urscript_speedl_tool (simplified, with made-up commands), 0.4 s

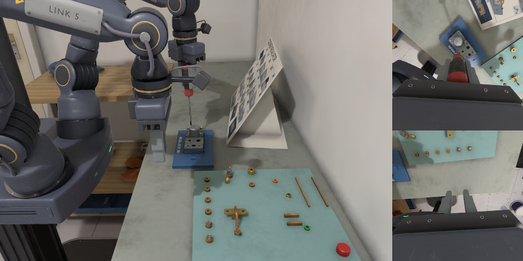R -81 303 487, 0 100 0, -1 0 -100, 24. L -35 291 846, 0 100 0, 67 0 -74, 29. Base. Camera 1350, -2 47 88, 100 4 0

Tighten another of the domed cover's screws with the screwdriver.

right: speedl(in_tool([0.000, 0.000, 0.000, 0.00, 0.00, 0.00]), a=5)
right: rq_move(199)
left: speedl(in_tool([-0.029, 0.002, 0.025, 0.00, 0.01, -1.96]), a=5)
left: rq_move(252)
set_base([0.000, 0.000, 0.000])
